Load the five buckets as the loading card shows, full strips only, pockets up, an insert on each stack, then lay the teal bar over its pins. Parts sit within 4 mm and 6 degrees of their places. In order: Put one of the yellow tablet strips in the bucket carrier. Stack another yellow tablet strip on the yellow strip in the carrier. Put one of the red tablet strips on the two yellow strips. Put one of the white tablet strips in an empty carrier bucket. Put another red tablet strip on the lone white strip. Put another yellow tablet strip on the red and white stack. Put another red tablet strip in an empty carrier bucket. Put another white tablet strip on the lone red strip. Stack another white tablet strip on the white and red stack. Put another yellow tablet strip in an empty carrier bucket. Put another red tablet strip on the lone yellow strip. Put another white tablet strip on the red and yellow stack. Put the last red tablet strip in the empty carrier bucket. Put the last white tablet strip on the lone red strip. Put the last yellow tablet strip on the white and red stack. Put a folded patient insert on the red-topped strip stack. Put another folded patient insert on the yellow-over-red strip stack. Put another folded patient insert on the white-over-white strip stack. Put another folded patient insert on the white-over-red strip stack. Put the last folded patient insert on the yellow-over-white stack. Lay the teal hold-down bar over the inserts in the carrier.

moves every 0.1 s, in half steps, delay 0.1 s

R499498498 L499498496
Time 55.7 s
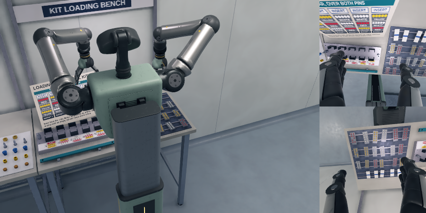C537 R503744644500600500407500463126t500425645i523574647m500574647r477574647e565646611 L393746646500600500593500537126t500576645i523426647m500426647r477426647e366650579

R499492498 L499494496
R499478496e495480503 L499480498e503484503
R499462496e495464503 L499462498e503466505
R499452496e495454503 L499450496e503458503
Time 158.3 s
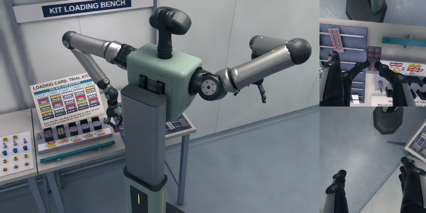C537 R623728576500600500417500556126t500425645i523574647m500574647r477574647e631629507 L429802603503600501407503463011t500513645i523414642m500486647r477418643e383668621

L396496507501500496500e493440458
L394500505501500496500e497454468
L394500505504500495500e498460477
L394498505e500472479
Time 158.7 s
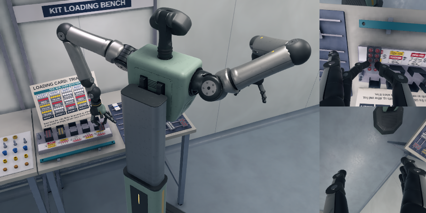C537 R623728576500600500417500556126t500425645i523574647m500574647r477574647e631630507 L407802606506600503407507464011t500513645i523414642m500486647r477421645e382657613

L391498504501500496500
L394498505501500496500
L396498507503498497500
L400502506
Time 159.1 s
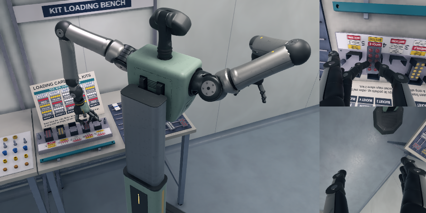C537 R623728576500600500417500556126t500425645i523574647m500574647r477574647e631630507 L383802608509600504407510463011t500513645i523414642m500486647r477421645e382654611

L403508505501500498500
L419516506
L451524504
L479524502502500501500
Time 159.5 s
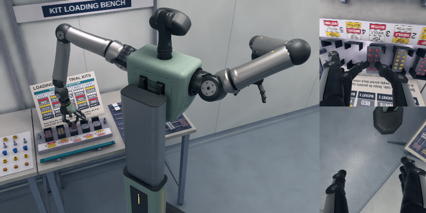C537 R623728576500600500417500556126t500425645i523574647m500574647r477574647e631630507 L366805610511599504408511463011t500513645i523414642m500486647r477421645e382661613

L494512498
L501502498
hold
L501498496
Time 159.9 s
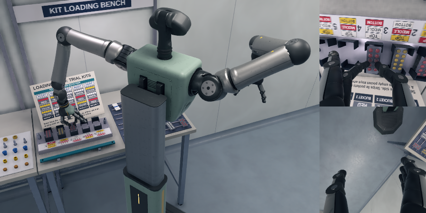C537 R623728577500600500417500556126t500425645i523574647m500574647r477574647e631630507 L365807610510599505408511463011t500513645i523414642m500486647r477421645e381663614

hold
hold
L499498496
L502498494
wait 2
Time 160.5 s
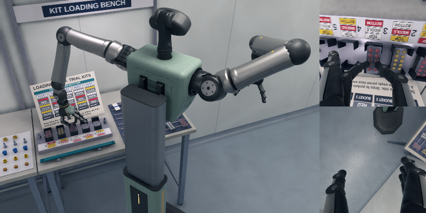C537 R623728577500600500417500556126t500425645i523574647m500574647r477574647e631630507 L365807610510599505408511463011t500513645i523414642m500486647r477421645e381663614

hold
L499508502498500499500
L499520504496498499500
L501526502e508534531
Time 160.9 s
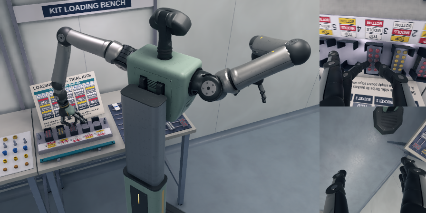C537 R623728576500600500417500556126t500425645i523574647m500574647r477574647e631630507 L365809610511599503408511463011t500513645i523414642m500486647r477421645e382665616

L500528500e510540536
L501528496e510540530
L501522498e509534526
L501512496e506522514
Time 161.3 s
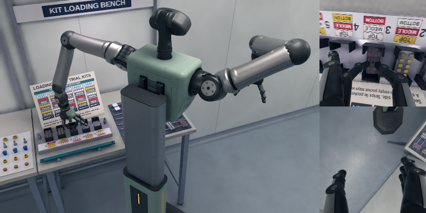C537 R623728577500600500417500556126t500425645i523574647m500574647r477574647e631630507 L365815611511599503408511462011t500513645i523414642m500486647r477421645e384673623

Le503510505
hold
L501498498
Li500496498m500521490
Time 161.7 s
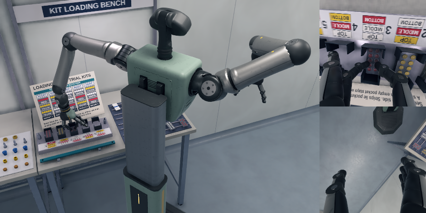C537 R623728576500600500417500556126t500425645i523574647m500574647r477574647e631630507 L365816611511599503408511462011t500513645i523414642m500485647r477421645e384674623

Lt500492496i500493495m500515493r500494497
L501496498t500501499m500504498r500486492
L501494498t500508500i500490493m500495500r500482489
L501492496t500509500i500491493m500493500r500484489e501494502
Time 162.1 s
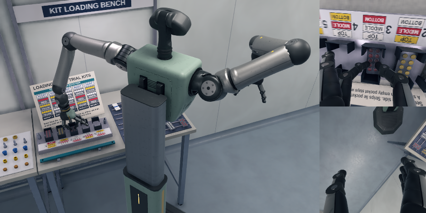C537 R623728577500600500417500556126t500425645i523574647m500574647r477574647e631630507 L365815611511599503408511462012t500515645i523407637m500486646r477410638e384674623

L501476496i500491493r500488491e501478498
L504458499t500502500i500494495m500499500r500493494e500454492
L522444504t500502500m500498500e503438490
L545438509m500499500e508422488
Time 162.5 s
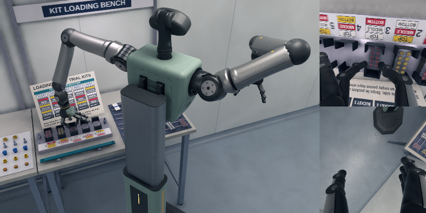C537 R623728577500600500417500556126t500425645i523574647m500574647r477574647e631630507 L367808611511599503408511462024t500522645i523398630m500480646r477398630e385665622

L572456517500498500500
L595482524499498502500
L601492525499498502500
L598494527499498502500
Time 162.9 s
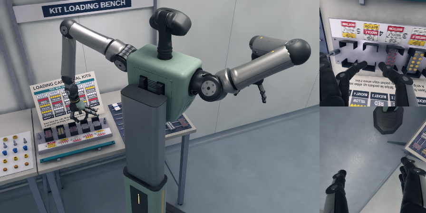C537 R623728576500600500417500556126t500425645i523574647m500574647r477574647e631630507 L386801616509600503408509461026t500523645i523397629m500479647r477398629e386654620

L598498527499496502500
L598498527499496502500
L600498527498498501500
L600500527497498503500
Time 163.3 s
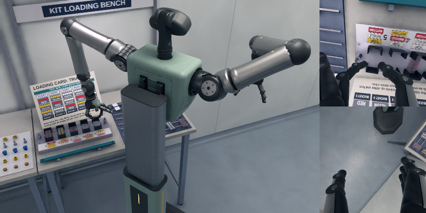C537 R623728576500600500417500556126t500425645i523574647m500574647r477574647e631630507 L408801622507600502409507459026t500523645i523397629m500479647r477398629e387654621

L602502530499496504500
L599502533
L597502532499498502500
L598504529499498502500
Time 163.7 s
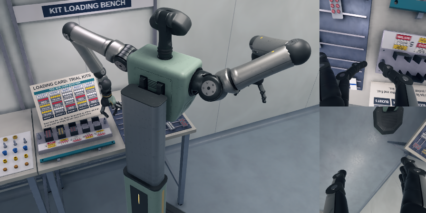C537 R623728576500600500417500556126t500425645i523574647m500574647r477574647e631630507 L430802629505600502410505457026t500523645i523397629m500479647r477398629e387664626

L597510526499496504500
L599514525
L598514527499498504500
L601516525499498504500
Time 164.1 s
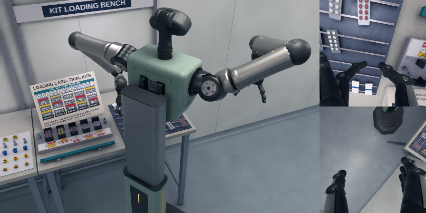C537 R623728576500600500417500556126t500425645i523574647m500574647r477574647e631630507 L452805635503600501411503455026t500523645i523397629m500479647r477398629e392684635

L597516526499496504500
L598516527e573592550
L591518524499498502500e576576547
L583520522
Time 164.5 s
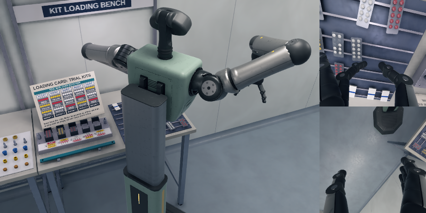C537 R623728576500600500417500556126t500425645i523574647m500574647r477574647e631630506 L473809641501600500412501453026t500523645i523397629m500479647r477398629e406703645

L559520513499500502500
L534520506
L512512501
hold
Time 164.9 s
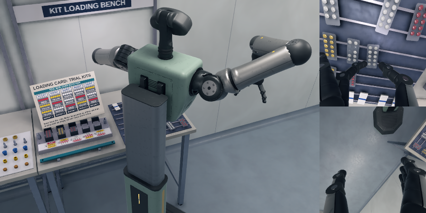C537 R623728576500600500417500556126t500425645i523574647m500574647r477574647e631630506 L482813643500600500412500453026t500523645i523397629m500479647r477398629e415710649

L499500498
L501500498
L500502500
L499514502
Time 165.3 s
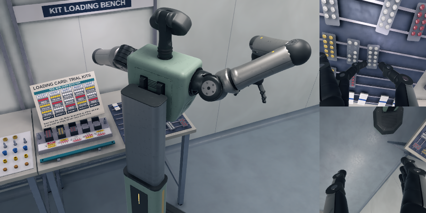C537 R623728576500600500417500556126t500425645i523574647m500574647r477574647e631630506 L482813643500600500412500453026t500523645i523397629m500479647r477398629e415711649

L499530502
L499532502500502500500
L498524499
L498512499
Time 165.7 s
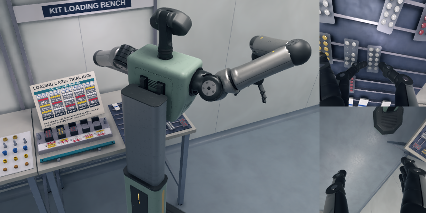C537 R623728576500600500417500556126t500425645i523574647m500574647r477574647e631630506 L482819644500600500411500454026t500523645i523397629m500479647r477398629e416713648

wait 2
Lt500498500m500502500
Lt500495500m500505500
hold
Lt500495500m500505500
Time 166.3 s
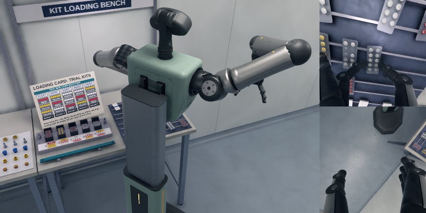C537 R623728576500600500417500556126t500425645i523574647m500574647r477574647e631630506 L482820644500600500411500454021t500520645i523397629m500482647r477398629e416713648

Lt500495500m500505500
Lt500495500m500500499
L499500498t500495500m500499500
Lt500495500
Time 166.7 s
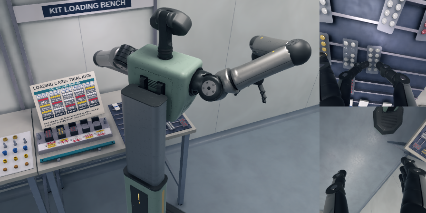C537 R623728576500600500417500556126t500425645i523574647m500574647r477574647e631630506 L482820644500600500411500454014t500516645i523397629m500484646r477398629e416713648

Lt500495500
Lt500495500
Lt500495500
Lt500497498m500505498
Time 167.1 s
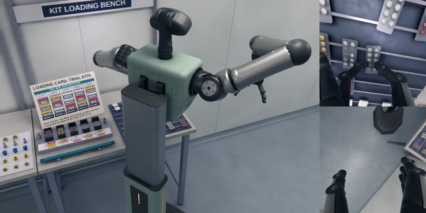C537 R623728576500600500417500556126t500425645i523574647m500574647r477574647e631630506 L482820644500600500411500454011t500511645i523397629m500482647r477398629e416713648

Lt500493496i500503502m500514495r500504503
Lt500488494i500506505m500521491r500506505
Lt500487494i500506505m500522491r500506505
Li500506505r500506505
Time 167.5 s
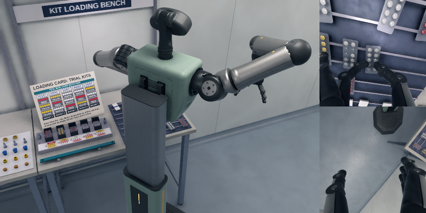C537 R623728576500600500417500556126t500425645i523574647m500574647r477574647e631630506 L482820644500600500411500454011t500511645i523402633m500483647r477403633e416713648

Li500506505r500506505
Li500507505r500507505
L499498498i500507505r500507504
L499480498i500504503r500507504
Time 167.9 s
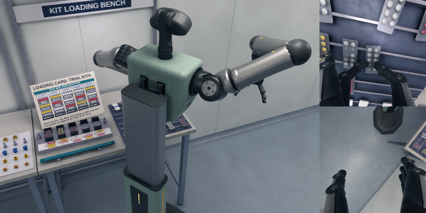C537 R623728576500600500417500556126t500425645i523574647m500574647r477574647e631630506 L482820644500600500411500454011t500511645i523410639m500483647r477410639e416713648

L493460496i500504502r500507504
L472446490i500501501r500507504
L445442482r500507504
L419454477502502499500i500502501r500506503
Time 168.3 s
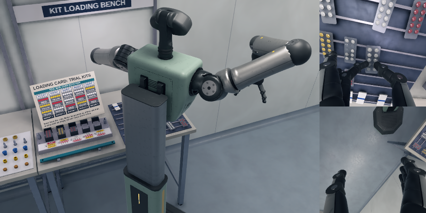C537 R623728576500600500417500556126t500425645i523574647m500574647r477574647e631630506 L476809642500600500411500454011t500511645i523412641m500483647r477418643e409705647

L406472473i500501500
L401482469501502498500
L399486468i500502501
L401490469501504498500i500505502
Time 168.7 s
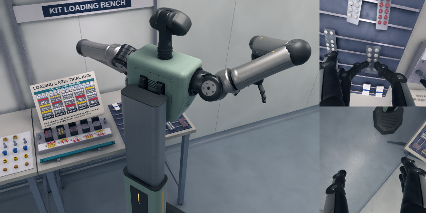C537 R623728576500600500417500556126t500425645i523574647m500574647r477574647e631630506 L455804636501600501411501455011t500511645i523414641m500483647r477422645e394687637

L403490470
L401488469501502498500i500504502
L401488469501502498500i500504502
L402490471501504496500e490430464
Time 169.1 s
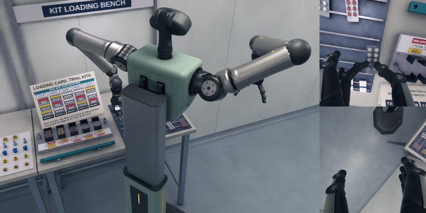C537 R623728576500600500417500556126t500425645i523574647m500574647r477574647e631630506 L433802630502600501410503457011t500511645i523419644m500483647r477422645e388667628

L400492471e493440467
L398496470501502498500e497452474
L397498466501502498500e501466482
L399500467501504498500e500474485
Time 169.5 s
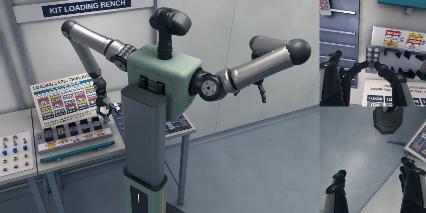C537 R623728576500600500417500556126t500425645i523574647m500574647r477574647e631630507 L411801624504600502409504459011t500511645i523422645m500483647r477422645e387656622

L401500467502504499500
L405500468502502499500
L406500466501502498500
L403502468501502498500
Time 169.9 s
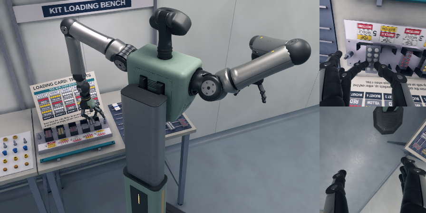C537 R623728576500600500417500556126t500425645i523574647m500574647r477574647e631630507 L389802618506600502408506462011t500511645i523422645m500483647r477422645e387653621

L399504467501502498500
L405506468
L417510472502502501500
L447520481
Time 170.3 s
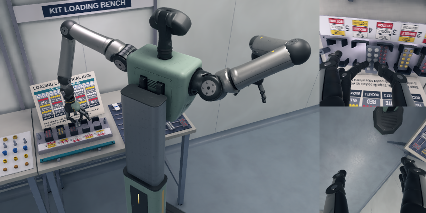C537 R623728576500600500417500556126t500425645i523574647m500574647r477574647e631630507 L368803612507600503407507463011t500511645i523422645m500483647r477422645e386659622

L472526490
L491518495
hold
hold
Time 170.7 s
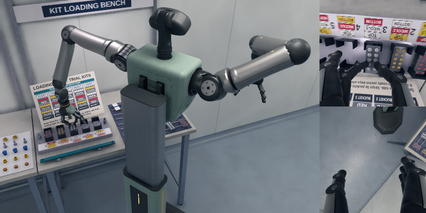C537 R623728577500600500417500556126t500425645i523574647m500574647r477574647e631629507 L365807611507600503407507463011t500511645i523422645m500483647r477422645e385665623

hold
L501510498
L500524500498500499500
L502532501e505540518
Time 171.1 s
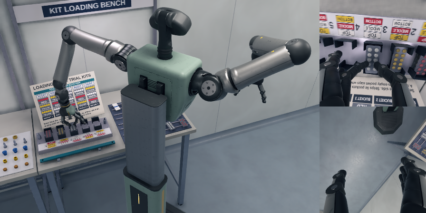C537 R623728576500600500417500556126t500425645i523574647m500574647r477574647e631630507 L365810611507600502407507463011t500511645i523422645m500483647r477422645e385668624

L501528498
L501516496
hold
hold
